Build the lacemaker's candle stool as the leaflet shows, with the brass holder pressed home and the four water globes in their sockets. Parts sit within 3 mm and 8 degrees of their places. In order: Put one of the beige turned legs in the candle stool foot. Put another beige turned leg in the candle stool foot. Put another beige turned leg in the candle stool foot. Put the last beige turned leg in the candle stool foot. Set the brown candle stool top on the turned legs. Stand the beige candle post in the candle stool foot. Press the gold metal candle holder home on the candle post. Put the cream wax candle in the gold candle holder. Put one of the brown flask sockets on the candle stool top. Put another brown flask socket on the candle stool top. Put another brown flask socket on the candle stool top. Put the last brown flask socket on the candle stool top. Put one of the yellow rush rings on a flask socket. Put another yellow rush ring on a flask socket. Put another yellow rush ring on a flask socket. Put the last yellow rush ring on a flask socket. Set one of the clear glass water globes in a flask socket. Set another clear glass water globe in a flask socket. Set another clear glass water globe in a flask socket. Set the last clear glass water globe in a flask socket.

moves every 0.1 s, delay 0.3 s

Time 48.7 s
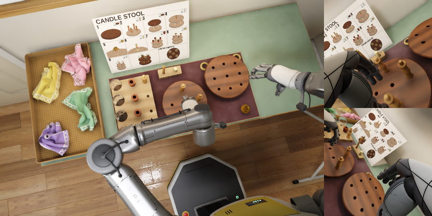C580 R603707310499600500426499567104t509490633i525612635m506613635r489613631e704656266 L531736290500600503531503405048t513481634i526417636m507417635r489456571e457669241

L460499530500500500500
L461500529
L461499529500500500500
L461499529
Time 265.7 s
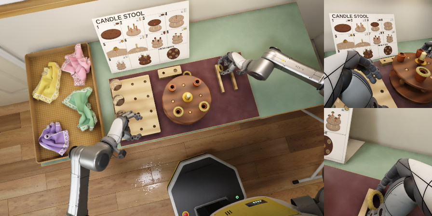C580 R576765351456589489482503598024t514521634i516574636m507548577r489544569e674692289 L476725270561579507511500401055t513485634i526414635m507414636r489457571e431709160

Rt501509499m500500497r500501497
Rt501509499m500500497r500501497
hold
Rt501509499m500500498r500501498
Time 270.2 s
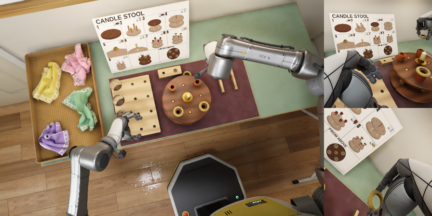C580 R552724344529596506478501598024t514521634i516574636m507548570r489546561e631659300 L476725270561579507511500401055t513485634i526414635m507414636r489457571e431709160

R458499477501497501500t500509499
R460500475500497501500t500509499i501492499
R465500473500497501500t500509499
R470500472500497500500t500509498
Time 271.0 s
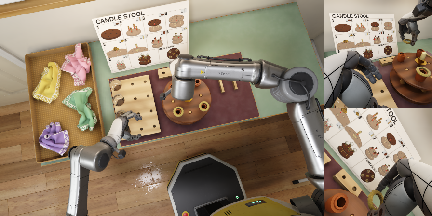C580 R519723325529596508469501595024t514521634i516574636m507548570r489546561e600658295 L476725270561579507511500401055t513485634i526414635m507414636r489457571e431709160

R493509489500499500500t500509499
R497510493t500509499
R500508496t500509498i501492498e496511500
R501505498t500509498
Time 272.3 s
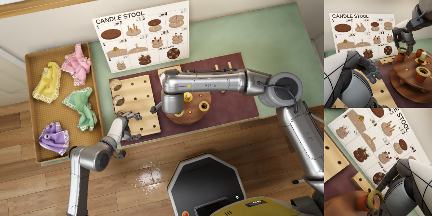C580 R511729316528596509466501594024t514521634i516574636m507548570r489546561e592662292 L476725270561579507511500401055t513485634i526414635m507414636r489457571e431709160

R501502499t500509498
R501502499t500509498
R501502499t500509498
R502502500t500509499
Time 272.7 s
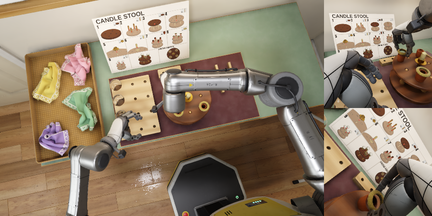C580 R511730316525596507466502594024t514521634i516574636m507548570r489546561e593663292 L476725270561579507511500401055t513485634i526414635m507414636r489457571e431709160

R502503499t500509499
R501502499t500509499
R501501499t500509499
Rt500509499
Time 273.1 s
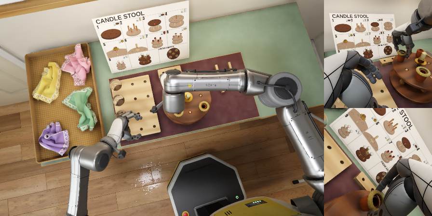C580 R511732316525596507466502594024t514521634i516574636m507548570r489546561e593664292 L476725270561579507511500401055t513485634i526414635m507414636r489457571e431709160

Rt500509499
Rt500509499
Rt500507499i501494499
Rt500502500i500498500
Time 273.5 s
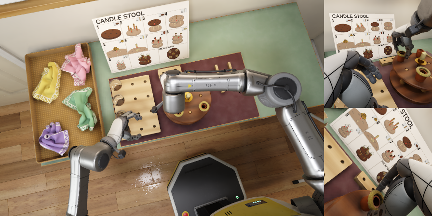C580 R511733316525596507466502594024t514521634i516574636m507548570r489546561e593665292 L476725270561579507511500401055t513485634i526414635m507414636r489457571e431709160

Rt500499500i500501500
hold
Rt500499500i500501500
Rt500499500
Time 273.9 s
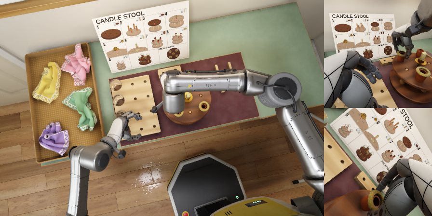C580 R511733316525596507466502594025t514520634i516575636m507548570r489546561e593665292 L476725270561579507511500401055t513485634i526414635m507414636r489457571e431709160

Rt499497500i500503500
Rt499494500i500508500m500499503r500499503
Ri500510500m500500506r500499506
Rt500498500m500500507r500499506
Rm500500506r500499505
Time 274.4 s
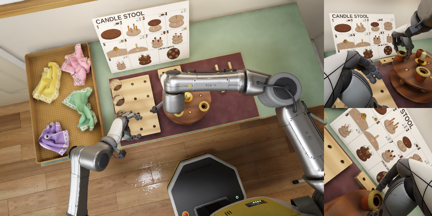C580 R511733316525596507466502594028t513518634i516577636m507548570r489546561e593665292 L476725270561579507511500401055t513485634i526414635m507414636r489457571e431709160

Rt500502500m500500504r500499504
hold
hold
Rm499500501
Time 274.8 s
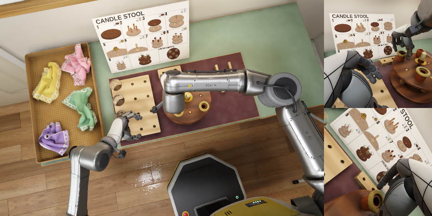C580 R511733316525596507466502594037t513514634i516586636m507547577r489544568e593665292 L476725270561579507511500401055t513485634i526414635m507414636r489457571e431709160

hold
Ri500499500m500500501
R501497499
R501495499
R502492499
R502489499
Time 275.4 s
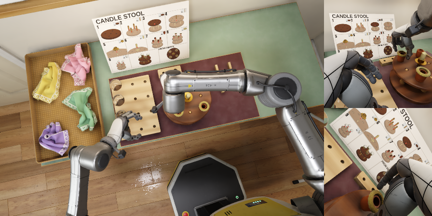C580 R511733316525596507466502594035t513515634i516586636m507547580r489543571e593665292 L476725270561579507511500401055t513485634i526414635m507414636r489457571e431709160

R501484500500500501500
R502480501499500502500
R505479505498499505500
R509481510497499507500
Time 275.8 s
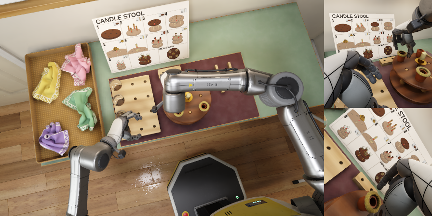C580 R511730316525596507466502594035t513515634i516586636m507547580r489543571e593663292 L476725270561579507511500401055t513485634i526414635m507414636r489457571e431709160

R515486518496498508500
R518492525495498510500
R521497529495497512500
R522498530494497514500
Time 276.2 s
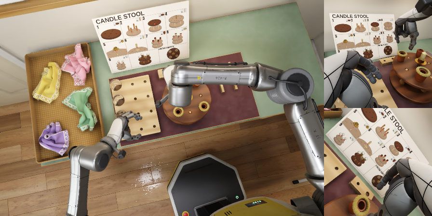C580 R512722319518598504465502594035t513515634i516586636m507547580r489543571e598659294 L476725270561579507511500401055t513485634i526414635m507414636r489457571e431709160

R523499529494497515500
R523500528493497516500
R525502527493497517500
R528505526493497517500
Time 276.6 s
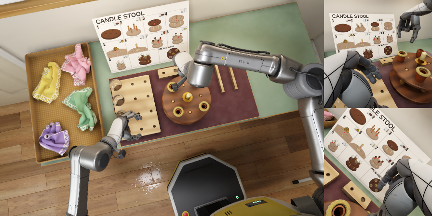C580 R519721329504600498461503592035t513515634i516586636m507547580r489543571e615663299 L476725270561579507511500401055t513485634i526414635m507414636r489457571e431709160

R530509523493496517500
R530512519493496516500
R530515515493497516500
R529518512493497515500
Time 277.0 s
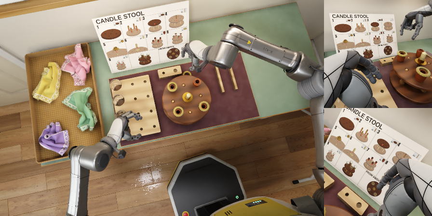C580 R529722342479597486455503589035t513515634i516586636m507547580r489543571e633672301 L476725270561579507511500401055t513485634i526414635m507414636r489457571e431709160

R525523509494497514500
R520526506495498513500
R512528502496498511500
R506528500496499509500
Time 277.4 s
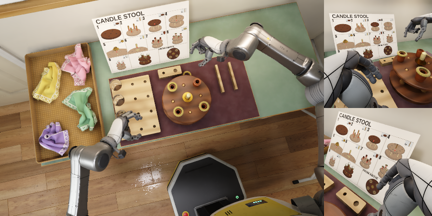C580 R540728348460588475450502587035t513515634i516586636m507547580r489543571e648686298 L476725270561579507511500401055t513485634i526414635m507414636r489457571e431709160

R502526497497499506500
R500523496498499504500
R499520496
R500518497
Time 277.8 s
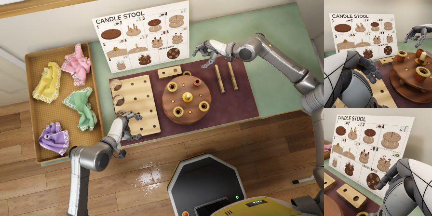C580 R543738349450581470448500586035t513515634i516586636m507547580r489543571e653701294 L476725270561579507511500401055t513485634i526414635m507414636r489457571e431709160

R500515498
R500514498
R500511498
R500509498
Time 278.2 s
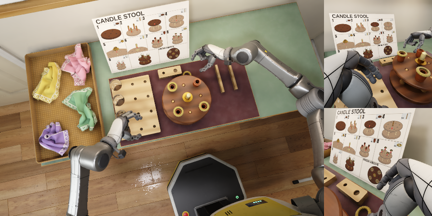C580 R543747348447579468447500585035t513515634i516586636m507547580r489543571e652708292 L476725270561579507511500401055t513485634i526414635m507414636r489457571e431709160

R500508498
R501506498
R501504499
R501502499
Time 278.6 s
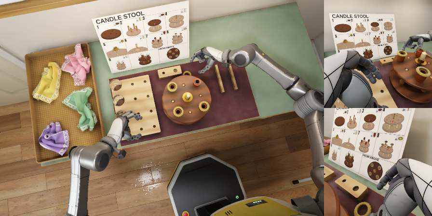C580 R542753348447579468447500585035t513515634i516586636m507547580r489543571e652711291 L476725270561579507511500401055t513485634i526414635m507414636r489457571e431709160

hold
hold
hold
Rt500503500i500504500m500500501
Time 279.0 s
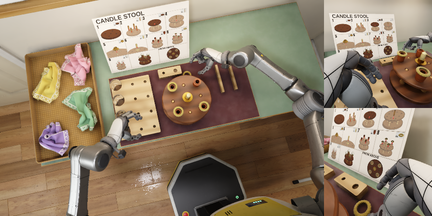C580 R542755347447579468447500585035t513515634i516586636m507547580r489543571e651712290 L476725270561579507511500401055t513485634i526414635m507414636r489457571e431709160

Rt503518501i502523497m499499516r500499508
Rt508548495i506546487m497531549r498508536
Rt513569480i508555475m497588546r495553557
Rt514566467i509538477m499608511r490600532
Rt509539475i507518486m501576482r492595497
Rt504515488i504509491r499552479
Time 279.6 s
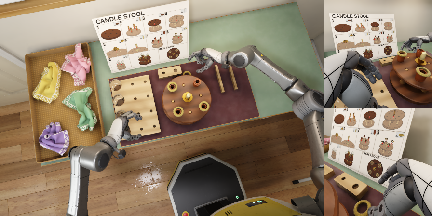C580 R542755347447579468448500585028t516537635i518612632m506550606r490542586e651712290 L476725270561579507511500401055t513485634i526414635m507414636r489457571e431709160

Rt501502498i500501499m500506495
Rt499494502i493478519m499477514r502493505
Rt497480497i490441532m499426516r503453519
Rt495461487i492414523m502398479r506407498
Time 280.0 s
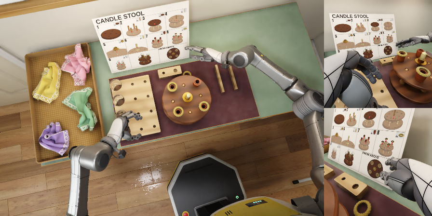C580 R542755347447579468448500585039t529600607i528652608m505659617r480648614e651712290 L476725270561579507511500401055t513485634i526414635m507414636r489457571e431709160

Rt495457483i497428506m503423450r507411457
Ri501461498m504468454r505450447
Rt499489489i502485497m501494480
Rt500496496i501496499m500499493
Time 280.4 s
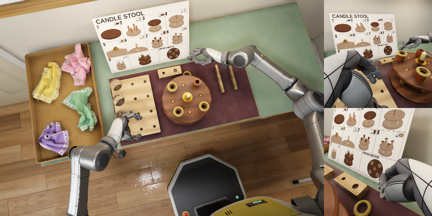C580 R542755347447579468448500585000t526578605i517596638m503578628r484593629e651712290 L476725270561579507511500401055t513485634i526414635m507414636r489457571e431709160

Rt500497497i501494498r500500494
R500499499
R500500498t500498499
R498502497
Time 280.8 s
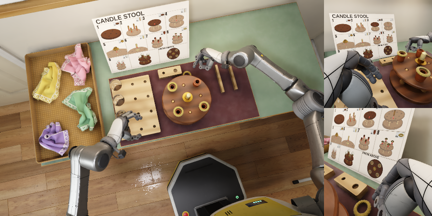C580 R542755347447579468448500585000t523550588i518556636m507547582r489543576e651712290 L476725270561579507511500401055t513485634i526414635m507414636r489457571e431709160

R497505495
R495507493
R493508492
R492509492
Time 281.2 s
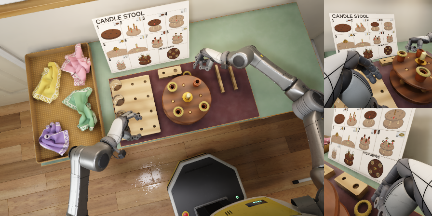C580 R542755347447579468448500585000t523548586i519552634m507547580r489543572e651713290 L476725270561579507511500401055t513485634i526414635m507414636r489457571e431709160

R491510491
R492510492
R494510493
R497510495
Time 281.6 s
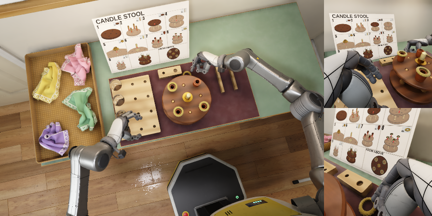C580 R539759344447579468447500585000t523548587i519551634m507547580r489543572e649714289 L476725270561579507511500401055t513485634i526414635m507414636r489457571e431709160

R498509496
R499507497
R500506498
R501504499
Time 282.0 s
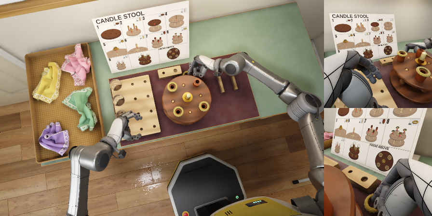C580 R536763342447579468448500585000t523548587i519551634m507547580r489543572e647717289 L476725270561579507511500401055t513485634i526414635m507414636r489457571e431709160

R501502499
hold
R500500499
hold
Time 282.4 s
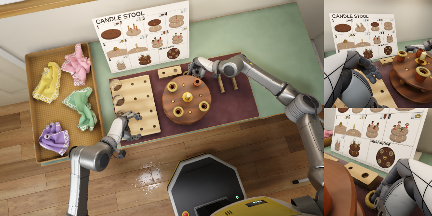C580 R535766341447579468447500585000t523548587i519551634m507547580r489543572e646719288 L476725270561579507511500401055t513485634i526414635m507414636r489457571e431709160

hold
hold
R502499501
R503499502
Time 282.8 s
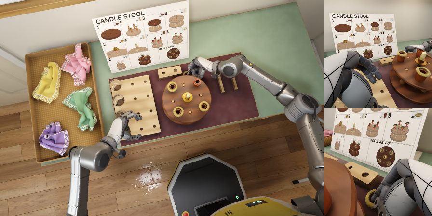C580 R535767341447579468448500585000t523548587i519551634m507547580r489543572e646719288 L476725270561579507511500401055t513485634i526414635m507414636r489457571e431709160

R504499503501500499500
R506499504502500497500
R510499504503501496500
R513499504503501495500
R515498504504500493500i499503501
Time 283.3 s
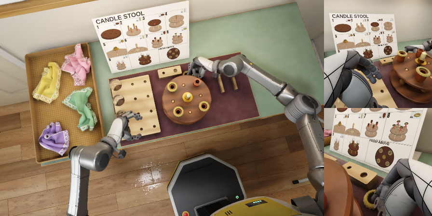C580 R536767342448579468447500585000t523548587i519551634m507547580r489543572e646719288 L476725270561579507511500401055t513485634i526414635m507414636r489457571e431709160

R516498505504500492500
R517498505505501492500
R516498505505501491500i499502501
R516498505505500491500e503487505
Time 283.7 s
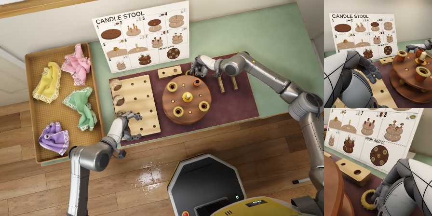C580 R540767344454584472448500585000t523548587i519551634m507547580r489543572e648714290 L476725270561579507511500401055t513485634i526414635m507414636r489457571e431709160

R516498505505500491500i500501500
R516498505505501490500i500498499
R515498505505501490500i500499500
R516498505505500491500i500498500
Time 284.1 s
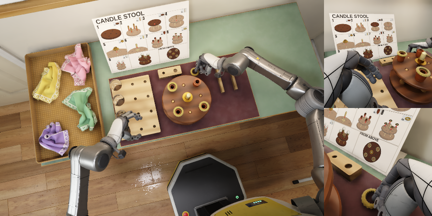C580 R547767347464591479449500586000t523548587i518554635m507547580r489543572e652708292 L476725270561579507511500401055t513485634i526414635m507414636r489457571e431709160

R516498504505500491500
R515498504505501492500
R513498504505501493500i500501500
R511499503503500494500
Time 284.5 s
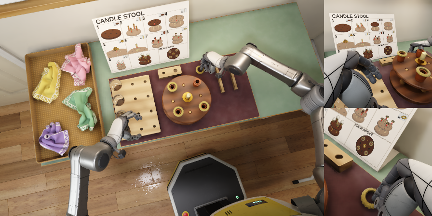C580 R554767350477596487450500586000t523548587i518553635m507547580r489543572e653702294 L476725270561579507511500401055t513485634i526414635m507414636r489457571e431709160

R509498503503500495500
R507498502502500496500i500502501
R505499500501500497500
hold
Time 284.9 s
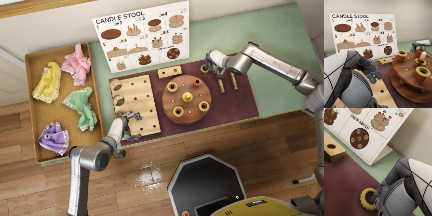C580 R560767352486599493450499587000t522547587i519549634m507547580r489543572e655698295 L476725270561579507511500401055t513485634i526414635m507414636r489457571e431709160

hold
hold
hold
R500497499
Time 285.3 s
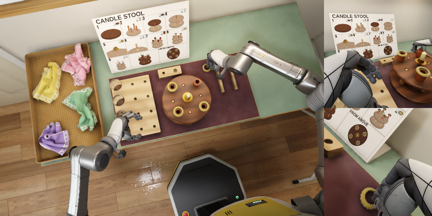C580 R562767353491599495450500587000t522547587i519551634m507547580r489543572e655696295 L476725270561579507511500401055t513485634i526414635m507414636r489457571e431709160

R500495499
R499493499
R499490498501499500500
R498487497502498498500
R497485497503498497500
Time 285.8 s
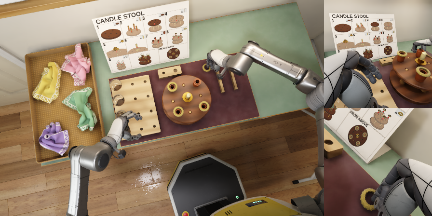C580 R561766353491599495450500587000t522547587i519551634m507547580r489543572e655696295 L476725270561579507511500401055t513485634i526414635m507414636r489457571e431709160

R496487496503497496500
R497489497504496496500
R497492498503497496500
R499495498502498497500
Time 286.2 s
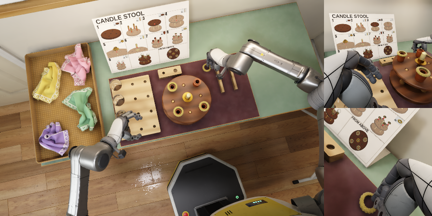C580 R560761353493600497449499586000t522548587i519551634m507547580r489543572e654693296 L476725270561579507511500401055t513485634i526414635m507414636r489457571e431709160

R500497498
hold
hold
hold
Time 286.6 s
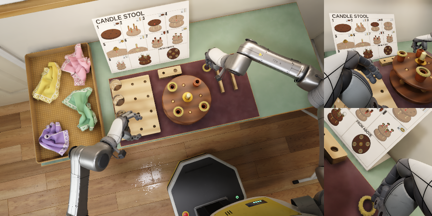C580 R559758352498600502445498583000t522548587i519551634m507547580r489543572e653690297 L476725270561579507511500401055t513485634i526414635m507414636r489457571e431709160

Rt500501502i499504501m500500501
Rt498499519i499519504m499501512
Rt493481541i499536505m498515537
Rt489457543i504550501m499539549
Rt489447524i506538498m501561537
Rt494464505i507526495m502543515
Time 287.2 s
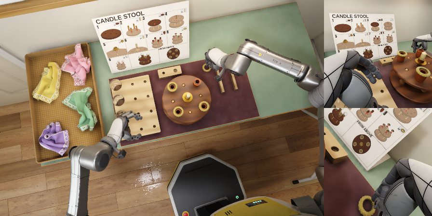C580 R559758352499600502445498583000t522548593i518556636m506547584r489543572e653689297 L476725270561579507511500401055t513485634i526414635m507414636r489457571e431709160

Rt497483498m502526502
Rt499494499
hold
Rt501504500i500501499m500494499
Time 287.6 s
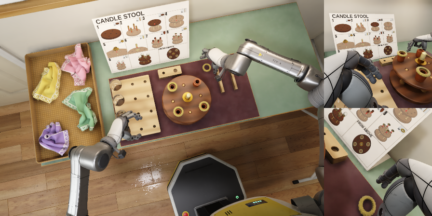C580 R559758352499600502445498583091t510496635i524604637m506603636r489543572e653689297 L476725270561579507511500401055t513485634i526414635m507414636r489457571e431709160

Rt501508501i500497500m500489500
Rt502510500i500495499m500488500
Rt502510500i501496498m500490500
Rt502510500m500490500
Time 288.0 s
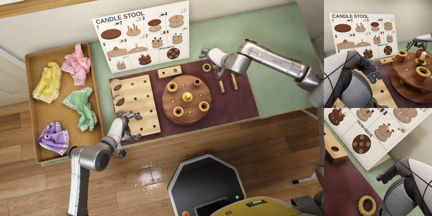C580 R559758352499600502445498583100t509492634i525607636m507610635r489543572e653689297 L476725270561579507511500401055t513485634i526414635m507414636r489457571e431709160

Rt502510500i500496499m500490500
Rt502510500i500493500m500495500
Rt501504500i500491500m500495500
Rt501504500i500490500m500496500
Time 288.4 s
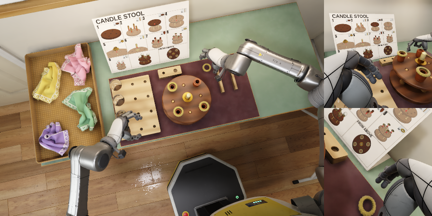C580 R559758352499600502445498583076t511505634i526600635m507595635r489543572e653689297 L476725270561579507511500401055t513485634i526414635m507414636r489457571e431709160

Ri500499500m500498500r500500499
Rt500509499i500498500m500496499r500501497
Rt500501500i500497500m500499500r500501500
Rt500503500m500498500r500500501
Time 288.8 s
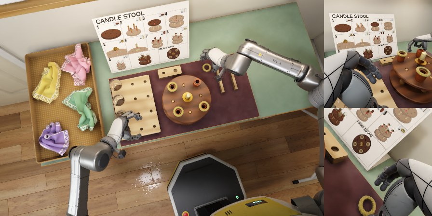C580 R559758352499600502445498583058t513514634i526590635m507587635r489543572e653689297 L476725270561579507511500401055t513485634i526414635m507414636r489457571e431709160

Rt499497501m500501501
hold
Rm500501500
Rt500499500
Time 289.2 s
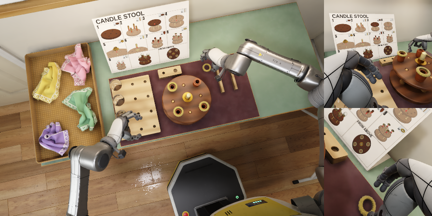C580 R559758352499600502445498583051t513518634i526586635m507585635r489543571e653689297 L476725270561579507511500401055t513485634i526414635m507414636r489457571e431709160

hold
R501500499
R501501499
R501503499
R501505499
R501508499
R501510500
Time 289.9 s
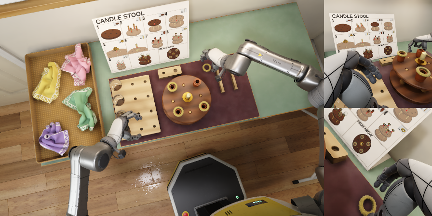C580 R559759352499600502445498583054t513516634i526586635m507586635r489543571e653690297 L476725270561579507511500401055t513485634i526414635m507414636r489457571e431709160

R501510499
R501509499
R501506499
R501504499
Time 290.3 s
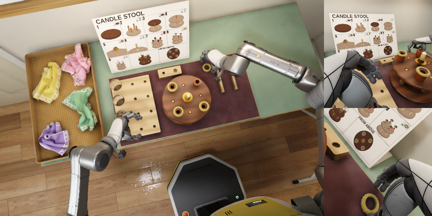C580 R559762352499600502445498583054t513516634i526586635m507586635r489543571e652691297 L476725270561579507511500401055t513485634i526414635m507414636r489457571e431709160

hold
R501500499
hold
hold
